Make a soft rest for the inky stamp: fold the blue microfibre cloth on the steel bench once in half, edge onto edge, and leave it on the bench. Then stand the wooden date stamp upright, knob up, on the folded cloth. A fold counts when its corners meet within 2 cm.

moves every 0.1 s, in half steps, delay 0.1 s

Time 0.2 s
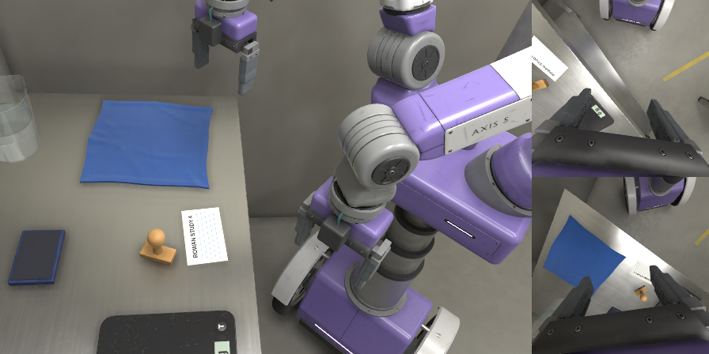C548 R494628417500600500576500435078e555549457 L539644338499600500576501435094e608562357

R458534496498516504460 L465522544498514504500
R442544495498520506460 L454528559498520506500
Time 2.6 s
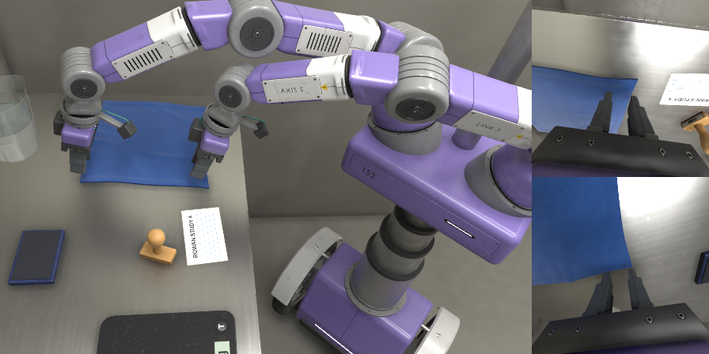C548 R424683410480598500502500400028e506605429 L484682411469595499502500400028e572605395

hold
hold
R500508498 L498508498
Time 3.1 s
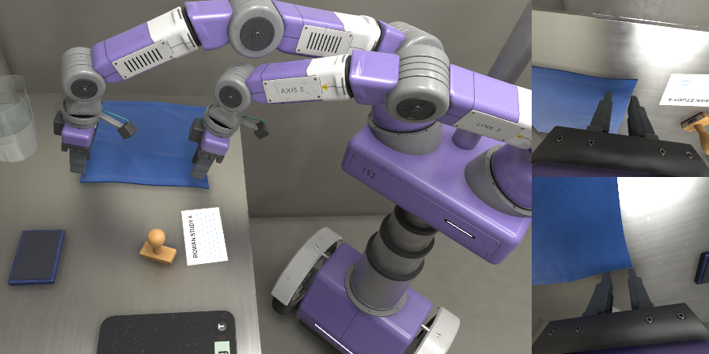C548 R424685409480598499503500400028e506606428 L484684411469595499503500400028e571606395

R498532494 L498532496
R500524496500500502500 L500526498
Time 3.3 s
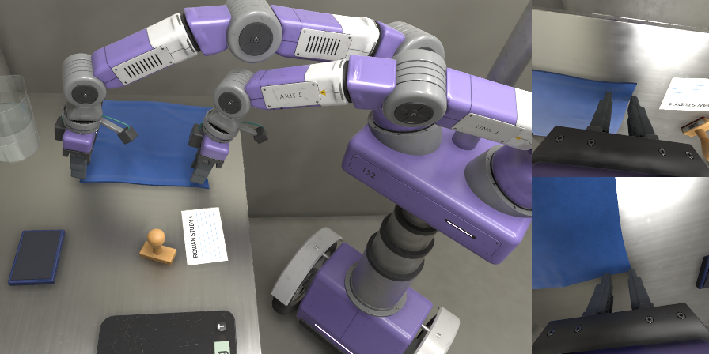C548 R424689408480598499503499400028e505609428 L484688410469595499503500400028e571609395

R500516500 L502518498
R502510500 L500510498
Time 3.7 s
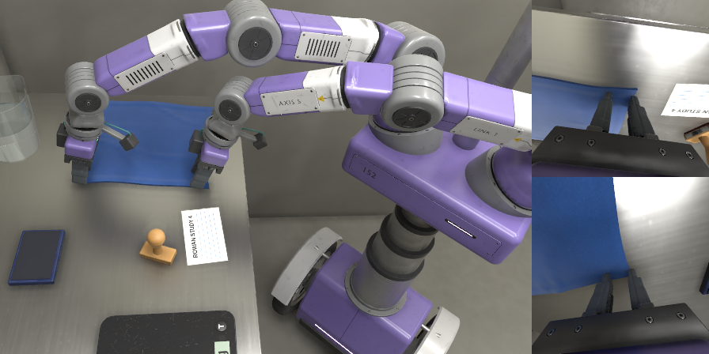C548 R424690408478598499503499400028e505609428 L484689410469595499503500400028e571610395

hold
R500510500500500498494 L500510498500498500494
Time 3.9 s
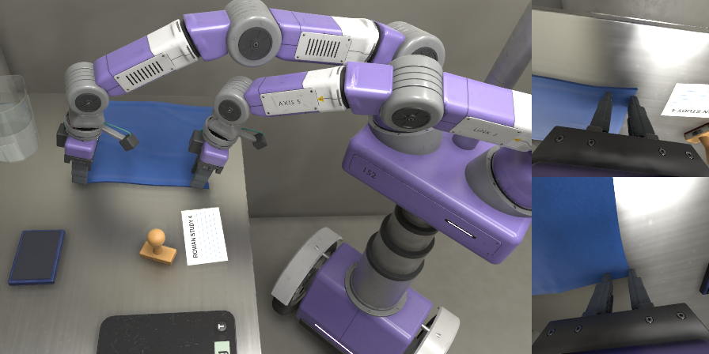C548 R424690408478598499503500400028e505609428 L484689410469595499503500400028e571610395

hold
L502508500
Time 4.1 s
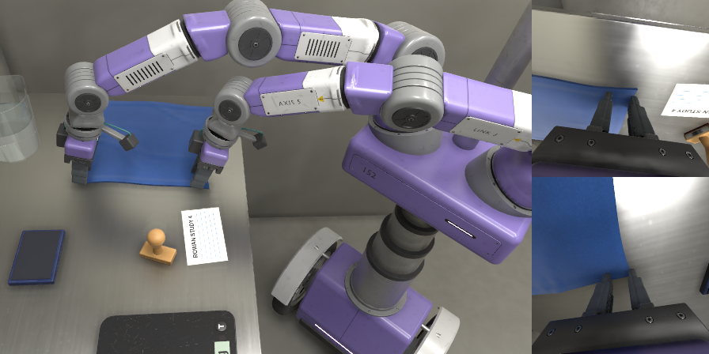C548 R424690408479598499503500400028e505609428 L484689410468595499504501400028e571609395

R500508500
hold
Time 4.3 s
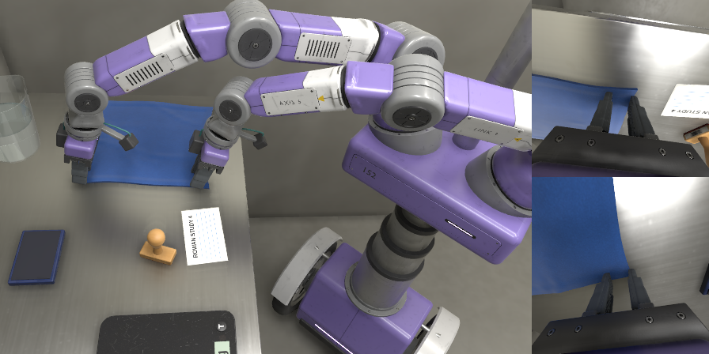C548 R424690408479598499503500400022e505609428 L484689411468595499504500400022e571609395

R502508500500500500494 L500508498498502498494
hold
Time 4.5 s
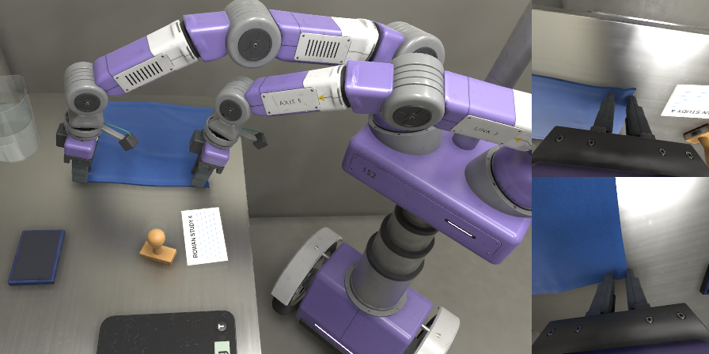C548 R424690408479598499503500400016e505609428 L484689410469595499504500400016e571609395

R500510500500498498494 L500508498500500498494
hold
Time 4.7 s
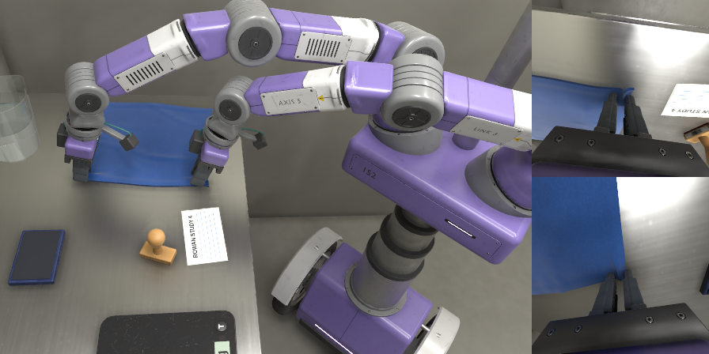C548 R424690408479598499504500400010e505609428 L484689410469595499504500400011e571609395

R500508500500500500497 L500508500500500500497
hold
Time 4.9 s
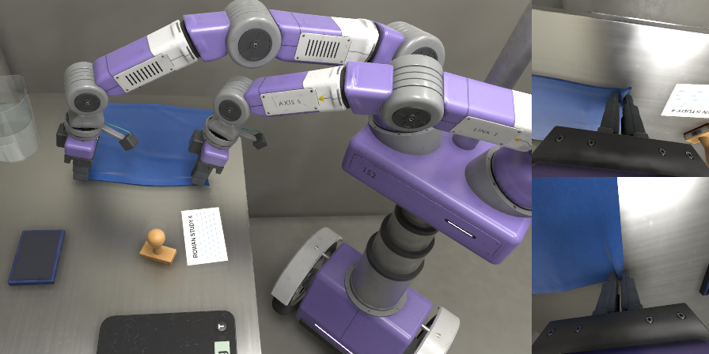C548 R424690408479598499504500400006e505609428 L484689410469595499504500400006e571609395

R500508500500500500497 L502508498500500498497
hold
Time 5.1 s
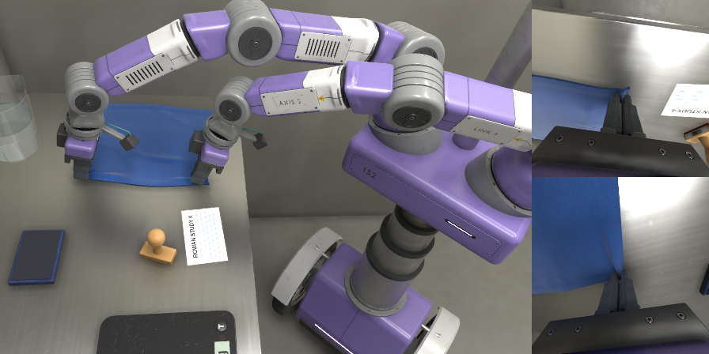C548 R424690408478598499504500400004e505609428 L484689410469595499504500400004e571609395

hold
hold
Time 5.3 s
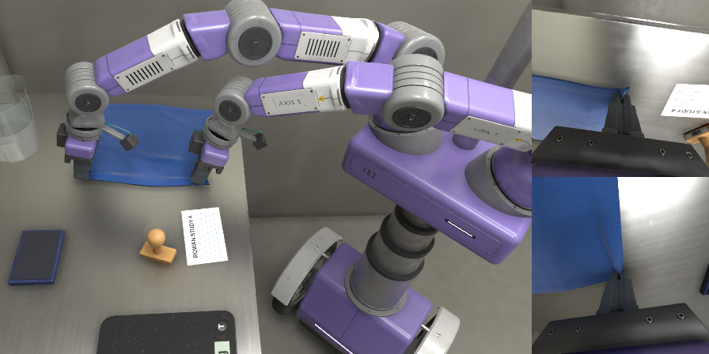C548 R424690408478598499504500400004e505609428 L484689410469595499504501400004e571609395

L500508500
R500508500500500498504 L500508500498500500504
hold
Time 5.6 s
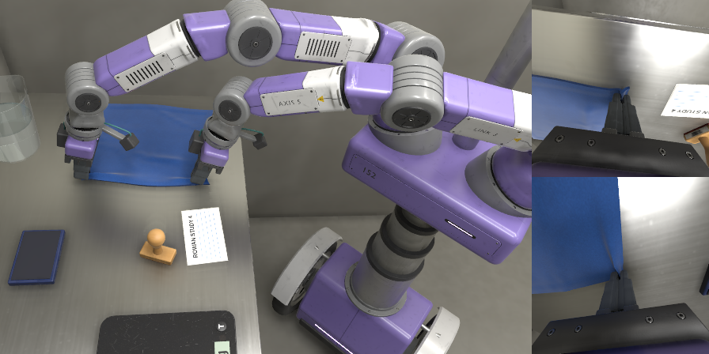C548 R424690408479598499504500400004e505609428 L484689410469595499504500400004e571609395

hold
L502508500500500498500
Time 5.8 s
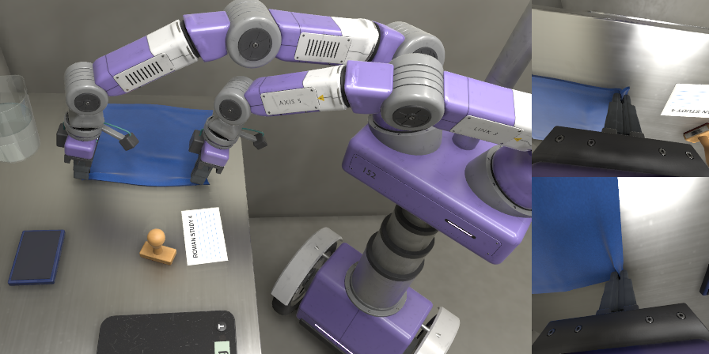C548 R424690408479598499504500400004e505609428 L484689410469595499504500400004e571609395

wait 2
R502492506498500500500 L502492504
R501472512 L501474510502502500500
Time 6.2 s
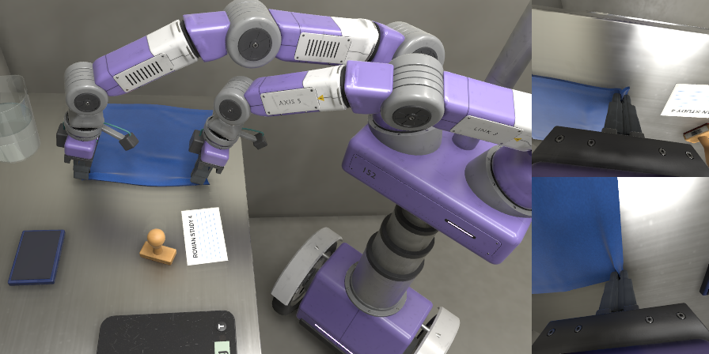C548 R424689409479598499504499400004e505608428 L484689411469595499504500400004e571609395

R501450520496500500500 L503452520504502502500
R504436526494498502500 L504438528504502504500
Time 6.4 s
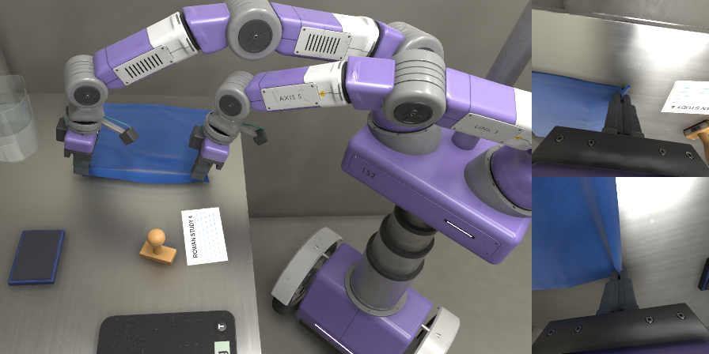C548 R424684411479598497504498400004e506604430 L484684412468595500503501400004e572605395

R504432538492498502500 L502434538506502504500
R501438548490498501500 L499438546508502504500
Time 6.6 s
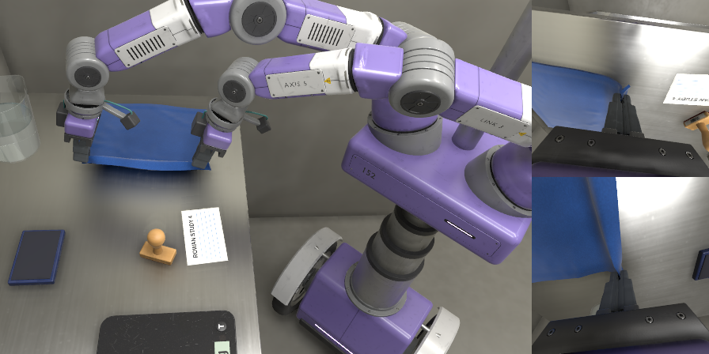C548 R425677414478597495504495400004e507597434 L484677416466594502502503400004e573600396

R497450556488496501500 L497448554508502506500
R496462564488496501500 L496460562510504509500
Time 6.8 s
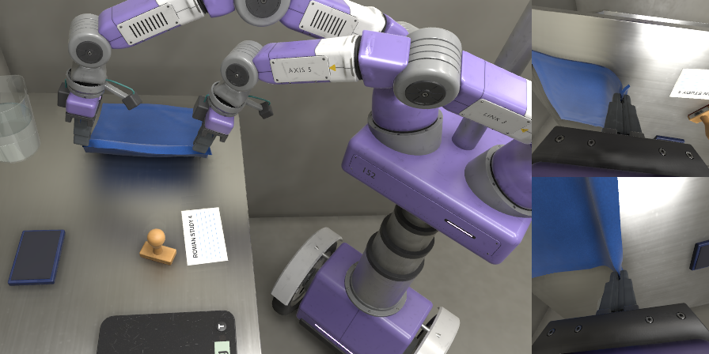C548 R425670422477597489506490401004e508592440 L484670424464593506501507400004e574597398

R498476564488498501500 L498474564509504511500
R497486558488498501500 L496484560509504511500
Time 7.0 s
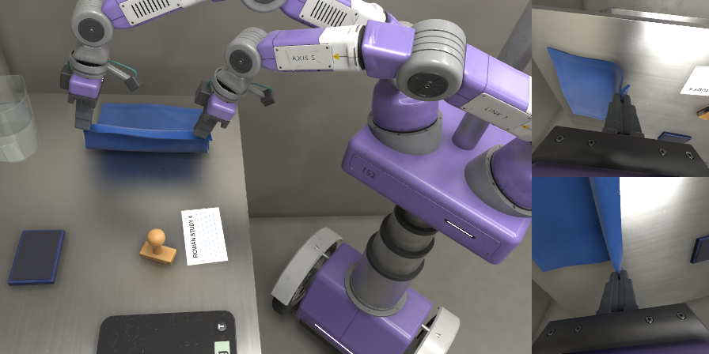C548 R425668429477596485507486401004e509590445 L484667431460591510499510401004e575595400

R497494550490498501500 L497492550508504508500
R498498540492498502500 L498498540508504506500
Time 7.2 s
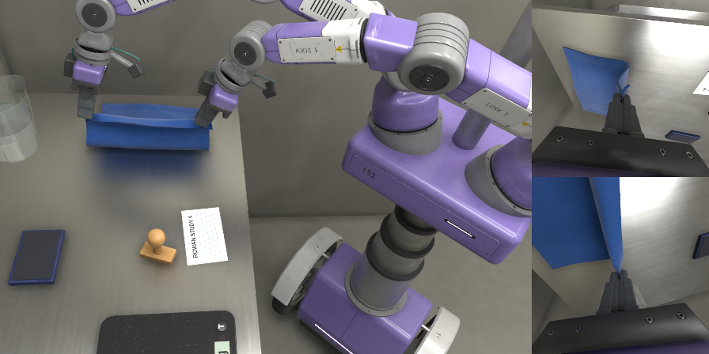C548 R424667433477596482508483402004e510590450 L484667434458590512498512401004e576595401

R499500520 L499500522
R500500506498500500500
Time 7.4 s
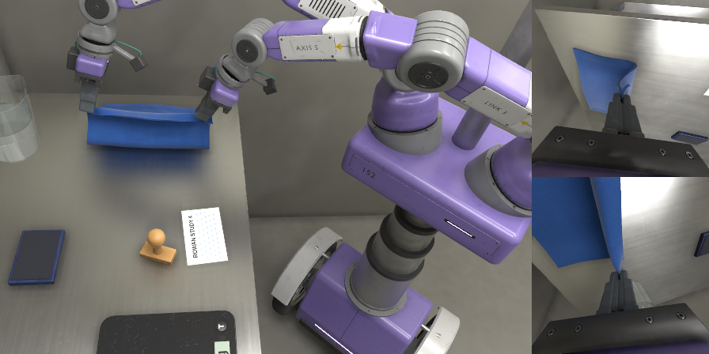C548 R424667436476595480508481402004e510590452 L483667437457589514497514401004e576595402

L500500500
hold
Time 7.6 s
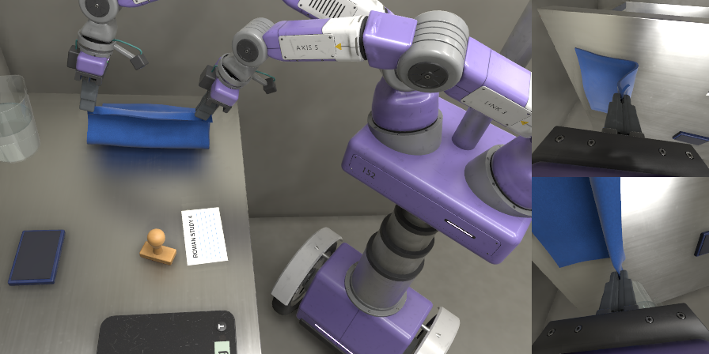C548 R424667436477595480508481402004e510590452 L483667437457589514497514401004e576595402

hold
hold
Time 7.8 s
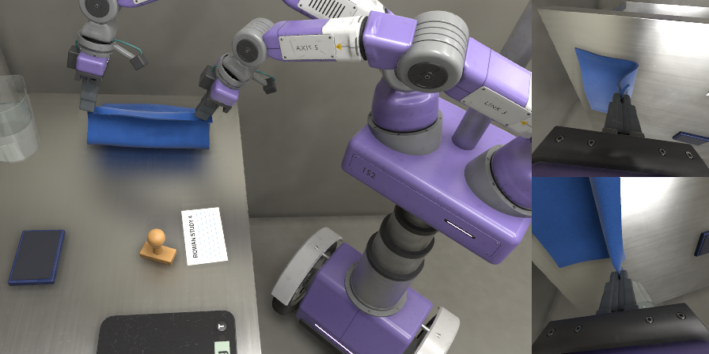C548 R424667436477595480508481402004e510590452 L483667438457589514497514401004e576595402

hold
R499510518496498500500 L499510518502502502500
R498520538492498502500 L498520538506502506500
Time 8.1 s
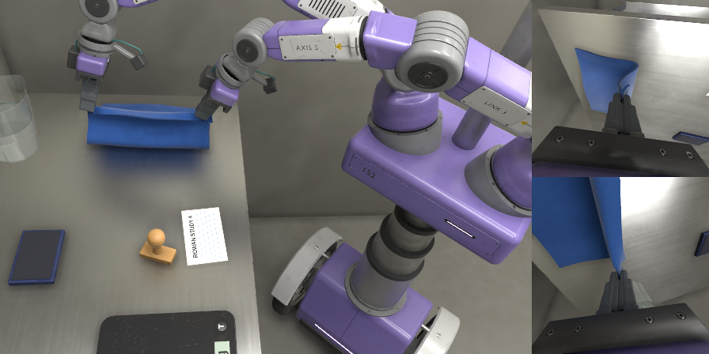C548 R424668437477595479509480402004e510591453 L483667439457589515496515401004e576595403

R495532556488496501500 L497532556508504508500
R496538562488496501500 L496538562508504508500
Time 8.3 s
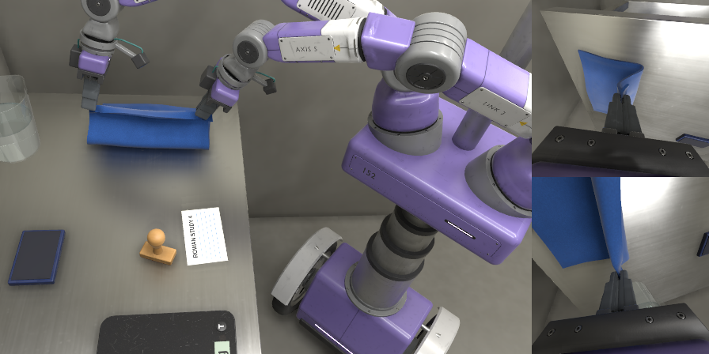C548 R424670441476594476509478403004e509594457 L483670443455587517495517401004e575597405

R496544560488496503500 L496544560508504508500
R497546552488498503500 L497544554508504508500
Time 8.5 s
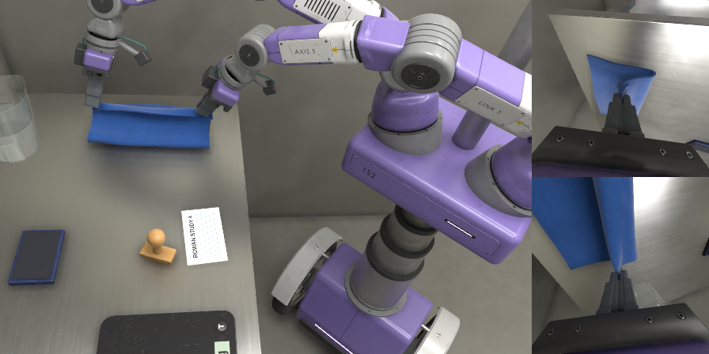C548 R424675448476593471511473404004e509598462 L483674449453586520493519402004e575601409

R497542544490498501500 L498542542508504508500
R498538534494498502500 L498538532506504506500
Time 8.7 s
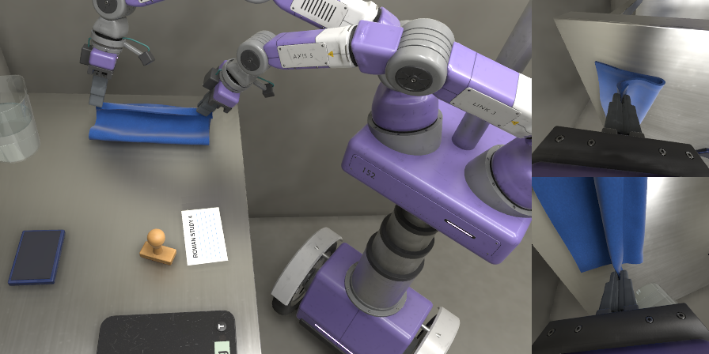C548 R423681454476591467512469406004e508603466 L482680456450583523491522403004e575604411

R499530522 L501530522504502504500
R501524514498500500500 L501522516
